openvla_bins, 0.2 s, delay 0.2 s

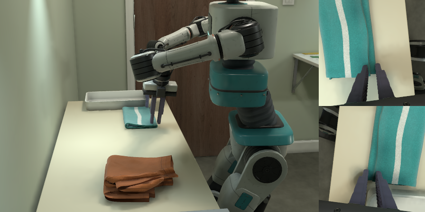R -42 -5 1841, -9 98 15, -99 -7 -15, 18. L -16 57 1643, -12 90 42, 98 6 17, 18. Base. Camera 1344, 0 -95 -30

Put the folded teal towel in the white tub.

135 121 127 129 128 125 48 135 122 127 128 129 126 50 128 128 128
